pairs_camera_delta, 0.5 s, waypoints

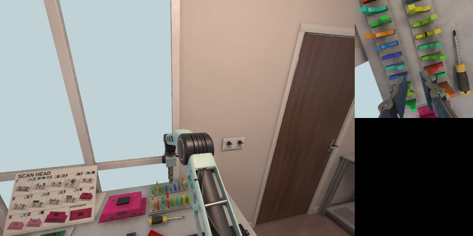R -44 393 772, 0 96 28, 18 27 -95, 26. Base. Camera 757, 0 -96 -28

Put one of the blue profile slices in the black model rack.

position x=+30 y=+74 z=+64 rotation rx=+0.0 ry=+0.1 rz=+0.0 grip=-1
